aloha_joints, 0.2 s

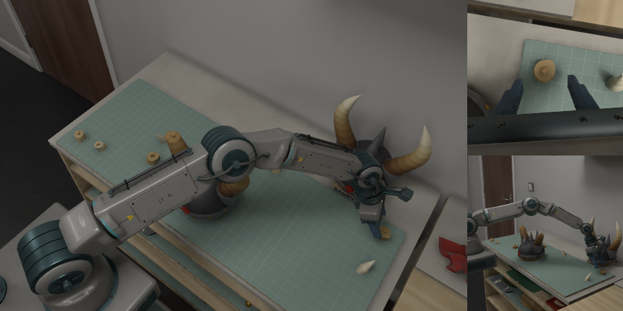R joints 21 72 -30 52 14 41 39, 662 -472 67, 11 -43 -90, -97 -26 0, 64. Torso joints 559. Base. Camera 9 -441 1042, 49 34 -80, 59 -80 2
[0.365, 1.252, -0.528, 0.905, 0.245, 0.717, 0.685, 0.58, 0.559, 0.000, 0.000, 0.000]

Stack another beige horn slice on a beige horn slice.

[0.396, 1.325, -0.524, 0.806, 0.247, 0.737, 0.697, 0.47, 0.559, 0.000, 0.000, 0.000]
